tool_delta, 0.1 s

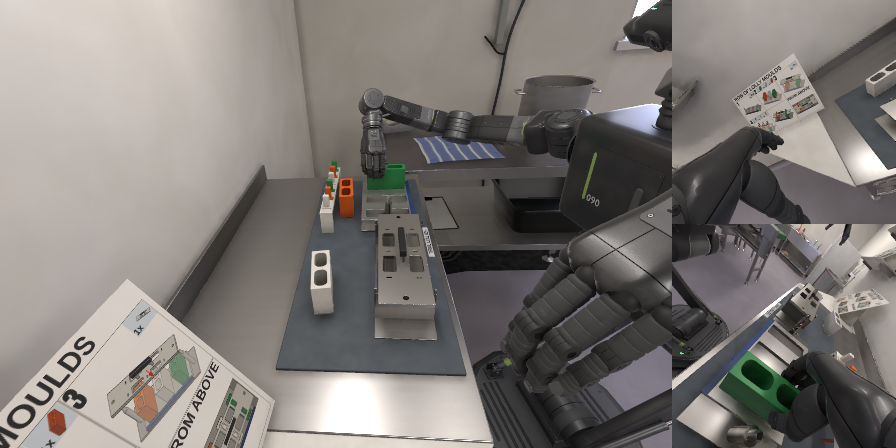R 105 451 1005, 1 100 2, -4 2 -100, 34, tips 15 19 124, 22 68 125, 4 68 125, -13 67 121, -28 65 109. L 182 231 174, 0 100 0, 99 0 11, 96, tips 15 12 123, 21 -106 124, 4 -106 125, -13 -107 122, -28 -104 102. Base. Camera 534, -4 54 84, 100 8 0

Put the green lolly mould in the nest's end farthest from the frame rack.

R501500506500501500485t502536488i499482494m500490497r500496499l501499500 L500500500500500500500 B500500500
